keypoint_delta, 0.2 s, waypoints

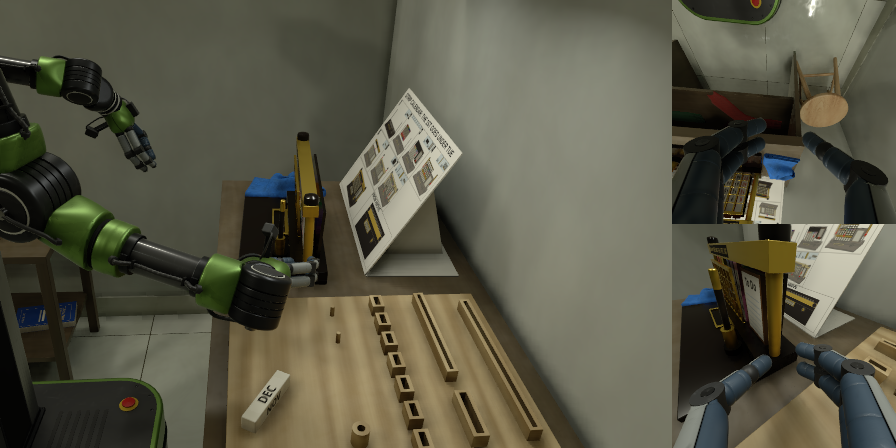R -26 554 853, 47 33 82, 88 -13 -46, 26, tips 0 -22 146, 12 21 147, -12 21 146. L -402 541 1249, 47 88 6, -13 1 99, 39, tips 0 29 145, 12 -28 146, -12 -28 147. Base. Camera 1423, 4 48 88, 100 -7 0

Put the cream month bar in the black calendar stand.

R579481470483561471478548491i500500500m500501500 L500500500500500504500500495t500499500i500501500m500500499 B501500500
